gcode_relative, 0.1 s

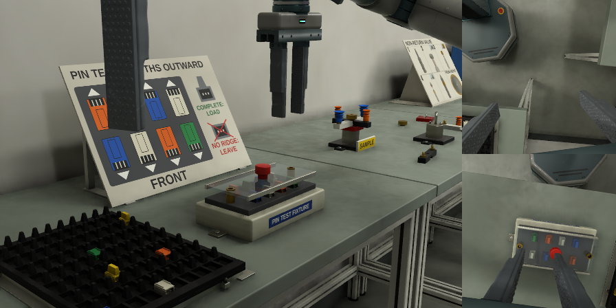R 499 -253 188, 0 0 -100, 24 97 0, 46. L 367 435 286, 0 0 -100, 0 100 0, 128. Base. Camera 146 641 344, 45 -86 -24, -89 -46 0

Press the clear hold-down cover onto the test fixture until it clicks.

T1 G91 G1 X0.0 Y-0.3 Z0.3
